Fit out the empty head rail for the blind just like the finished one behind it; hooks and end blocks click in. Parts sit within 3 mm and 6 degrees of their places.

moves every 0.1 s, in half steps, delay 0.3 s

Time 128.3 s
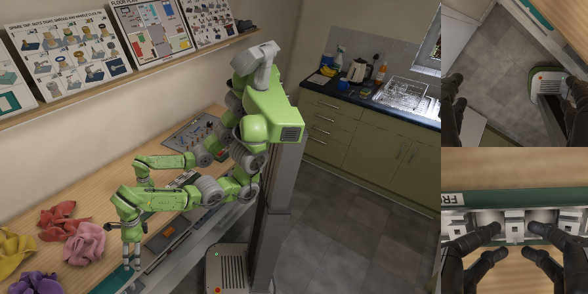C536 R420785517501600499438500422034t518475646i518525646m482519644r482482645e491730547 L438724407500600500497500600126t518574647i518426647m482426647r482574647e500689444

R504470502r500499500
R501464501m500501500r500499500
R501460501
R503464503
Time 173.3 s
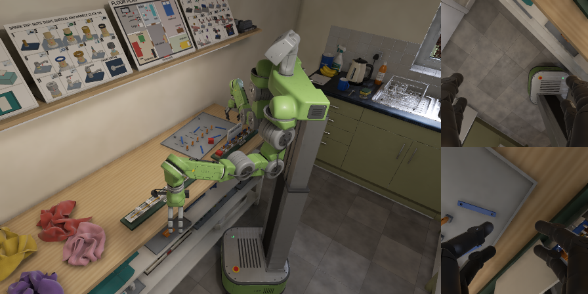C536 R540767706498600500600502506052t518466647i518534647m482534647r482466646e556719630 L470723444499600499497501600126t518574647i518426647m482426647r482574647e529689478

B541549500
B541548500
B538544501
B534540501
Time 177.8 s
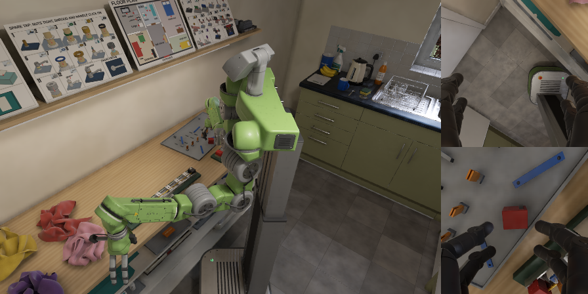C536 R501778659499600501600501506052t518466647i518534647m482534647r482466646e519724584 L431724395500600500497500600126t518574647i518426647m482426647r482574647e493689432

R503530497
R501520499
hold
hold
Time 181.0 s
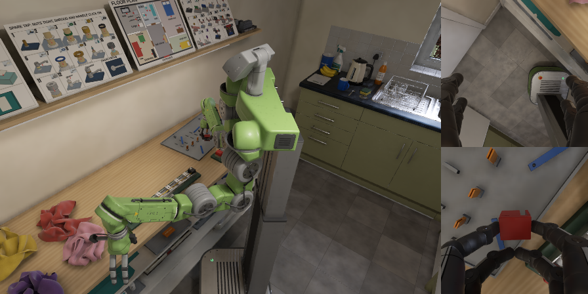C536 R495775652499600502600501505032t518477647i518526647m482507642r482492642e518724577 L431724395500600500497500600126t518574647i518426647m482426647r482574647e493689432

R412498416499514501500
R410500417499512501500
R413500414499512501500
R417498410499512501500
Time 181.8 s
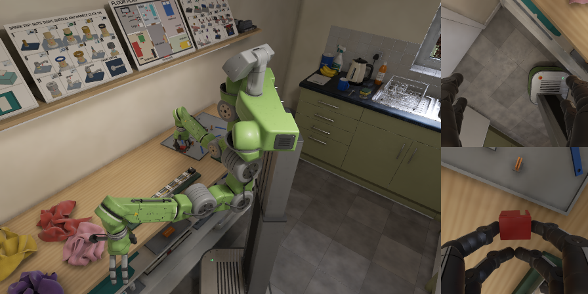C536 R455773614500600502599500484032t518477647i518526647m482507642r482492642e512728564 L431724395500600500497500600126t518574647i518426647m482426647r482574647e493689432

R450496386497512503500t500513496i500480494m500499500r500502500
R455494386497512503500t500514495m500498499r500502499
R462496385499512501500i500479493
R465496382499510501500t500514496i500480494
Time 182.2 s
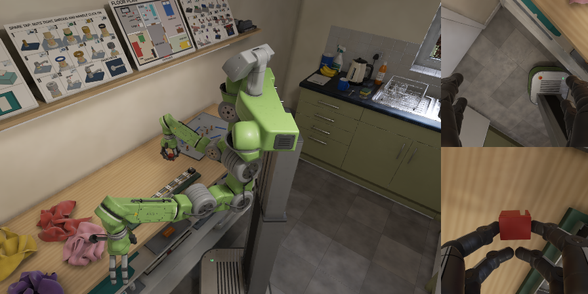C536 R440772591500600502597500477033t518477647i518526647m482508642r482491642e508729560 L431724395500600500497500600126t518574647i518426647m482426647r482574647e493689432

R468498380497512500500t500513496
R467496381497512500500
R464496384499512501500
R462494385499514501500i500481494m500500501r500500501
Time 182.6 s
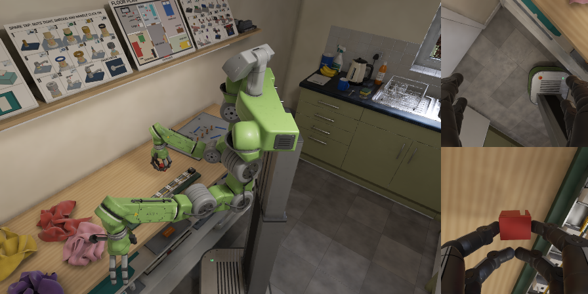C536 R431772566499600502595501468032t518477647i518526647m482507642r482493642e505730556 L431724395500600500497500600126t518574647i518426647m482426647r482574647e493689432

R462496385499514501500
R462496382499514501500
R462496382497514503500
R460494385497514503500t500512497i500482495m500501500r500499500
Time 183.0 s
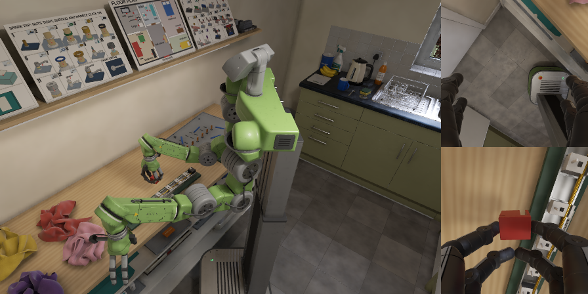C536 R424771544500600502592501461032t518477647i518526647m482507642r482492642e496729549 L431724395500600500497500600126t518574647i518426647m482426647r482574647e493689432

R458494386497514500500t500511497i500483495m500502500r500498500
R457496388497514500500i500484495
R458502395497514503500t500511497i500485496m500503501r500497501
R463508406497514503500
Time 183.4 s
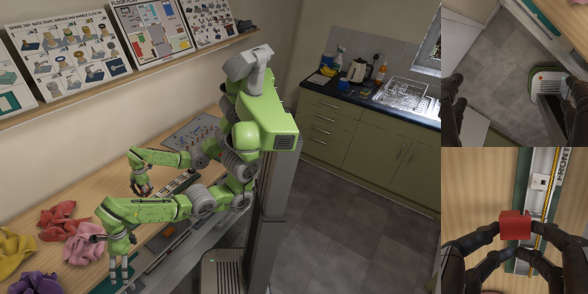C536 R415771519500600502587501451033t518477647i518526647m482507643r482492643e485726539 L431724395500600500497500600126t518574647i518426647m482426647r482574647e493689432

R473514430497510503500t500511496i500484495m500501500r500499500
R483518455497506503500t500512496i500483495m500499499r500501499
R492518480
R497514494499502501500t500513496i500481494m500497499r500503499
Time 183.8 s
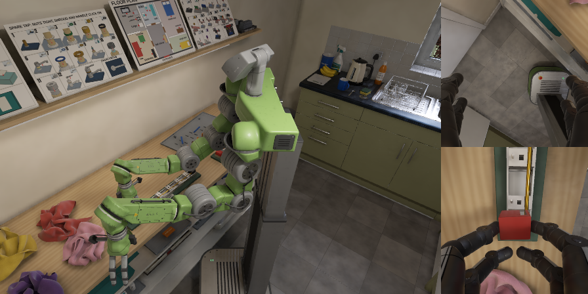C536 R405772493501600502581501441033t518477647i518526647m482510643r482489643e473718526 L431724395500600500497500600126t518574647i518426647m482426647r482574647e493689432

R501508501t500514495i500479493m500496498r500504498
hold
Rm500498499r500502499
Ri500480494m500499500r500501500
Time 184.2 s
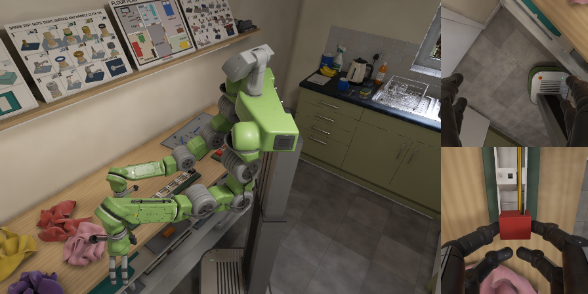C536 R402776486500600501579501439033t518477647i518526647m482509642r482490643e470714523 L431724395500600500497500600126t518574647i518426647m482426647r482574647e493688432

Rt500515495i500479493m500498500r500502500
R501504504i500478493
R501504510
R504508513t500514496i500480494m500499500r500501500
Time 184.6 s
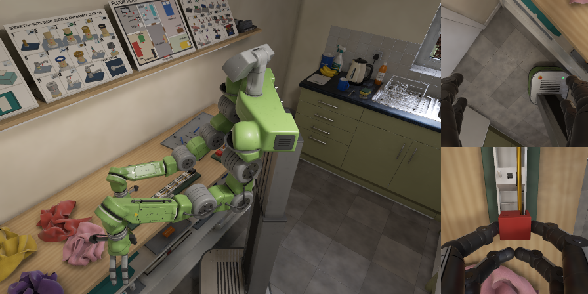C536 R402776486500600501579501439032t518477647i518525647m482507641r482492642e470714523 L431724395500600500497500600126t518574647i518426647m482426647r482574647e493689432

R504512510i500481494r500500499
R503510506t500513496m500501500r500499500
R501508504t500512496i500483495m500502500r500498500
R503506503m500502501r500498501
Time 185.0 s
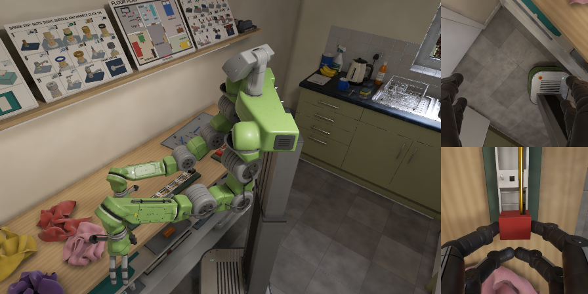C536 R402776487500600501579501439032t518477647i518525647m482507642r482493642e470715523 L431724395500600500497500600126t518574647i518426647m482426647r482574647e493689432

Rr500499501
Rt500513496i500481495m500499500r500501500
Ri500481494
hold
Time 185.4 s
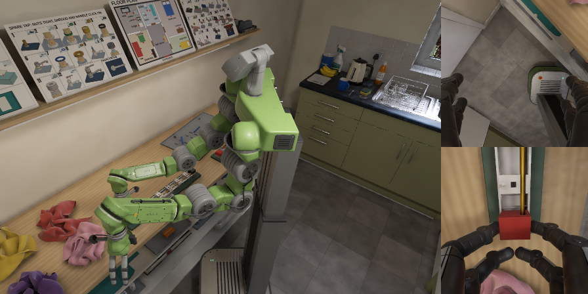C536 R402779488500600501579501439033t518477647i518525647m482508642r482491642e470715523 L431724395500600500497500600126t518574647i518426647m482426647r482574647e493688432

Ri500482495m500500499r500499500
Rt500512496i500483495m500501500
R501498504
hold
Rt500513496i500481494m500499500r500501500
Rr500502499
hold
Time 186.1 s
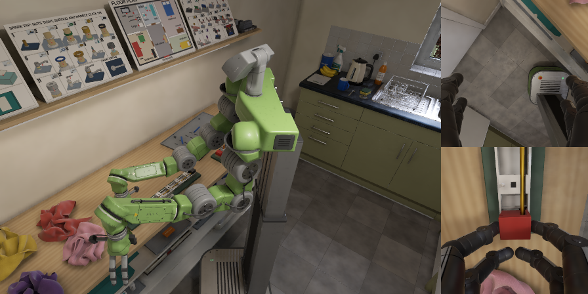C536 R402779488500600501579501439033t518477647i518526647m482508642r482491643e470716524 L431724395500600500497500600126t518574647i518426647m482426647r482574647e493688432

Rr500501500
R506496503501502501500i500482494m500501500
R506494503500502503500
R506498503t500512496i500483495r500499500
R503502503
R501504501
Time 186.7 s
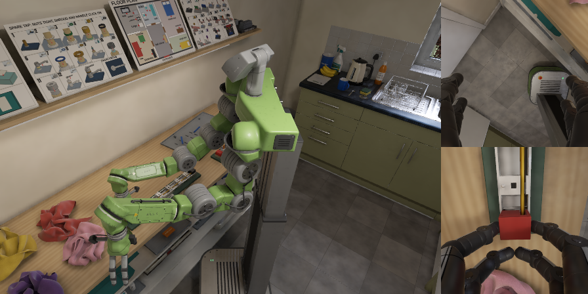C536 R402779488499600502578501438033t518477647i518526647m482508642r482492642e471716524 L431724395500600500497500600126t518574647i518426647m482426647r482574647e493688432

R500504500t500513496i500482495
R500504500i500481495m500499500r500501500
Ri500481494m500498500
R504504504
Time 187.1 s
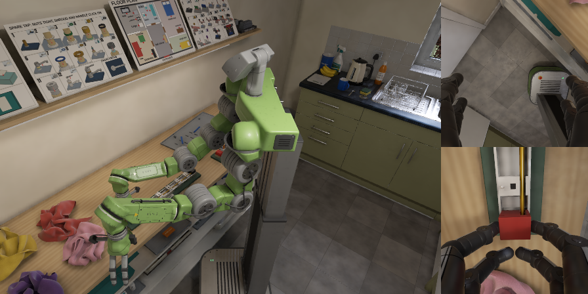C536 R402780488499600501578502438033t518477647i518526647m482508642r482491642e471717524 L431724395500600500497500600126t518574647i518426647m482426647r482574647e493688432

R506506503m500499500
R506506503t500512496i500482495m500501500r500499500
R503506503i500483495m500502500
R503508503m500503501r500498501
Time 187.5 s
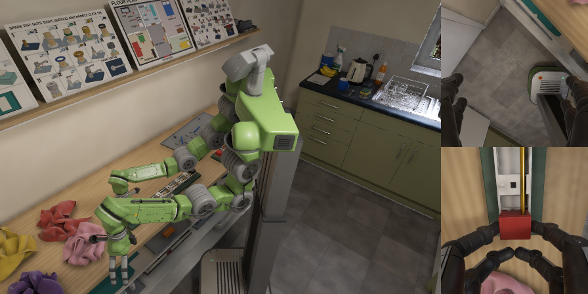C536 R402781488499600501578502438033t518477647i518526647m482507642r482492642e471716524 L431724395500600500497500600126t518574647i518426647m482426647r482574647e493688432

R504510504
R504510504i500482495m500499500r500501500
Rt500513496i500481494r500502499
Rm500497499
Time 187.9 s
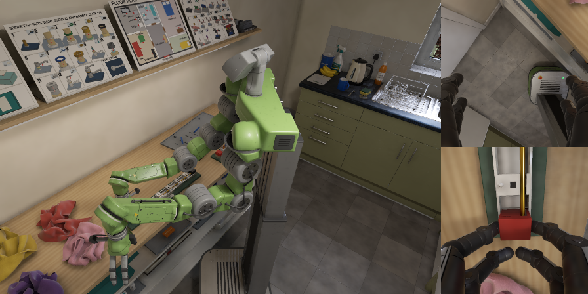C536 R402782488499600501578502438033t518477647i518526647m482508642r482491642e471716524 L431724395500600500497500600126t518574647i518426647m482426647r482574647e493688432

hold
Rm500499500
R507508507
R507510507
R505512506
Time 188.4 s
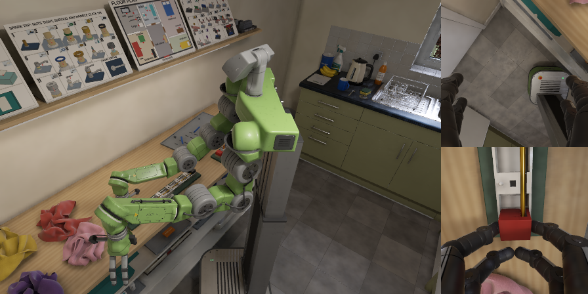C536 R402782488499600501578502438032t518477647i518525647m482507642r482492642e471716523 L431724395500600500497500600126t518574647i518426647m482426647r482574647e493689432

R507512507i499482495m500501500
R507514507
R508514509
R507512507
hold
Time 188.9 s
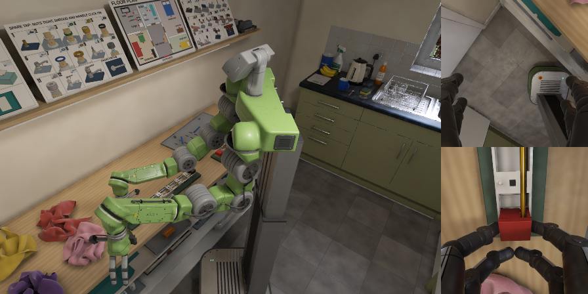C536 R402783487499600501578502438032t518477647i518525647m482507643r482492642e471716523 L431724395500600500497500600126t518574647i518426647m482426647r482574647e493689432

Ri499481495m500499499
hold
hold
R507506507503502506500
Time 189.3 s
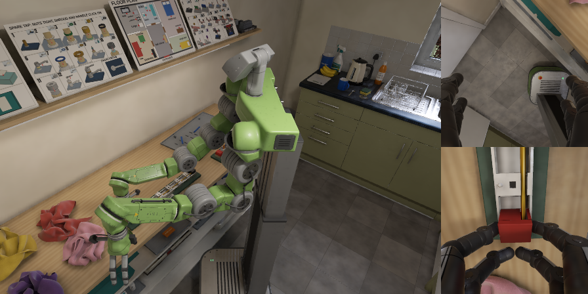C536 R402784488499600501578502438032t518477647i518526647m482508643r482492642e471716524 L431724395500600500497500600126t518574647i518426647m482426647r482574647e493689432

R508504509505502514500t501514496i499480495m500499500r500501500
R507506507505502514500
R505510506
Rt500513496i499481495
Ri499483495m500501500r500499500
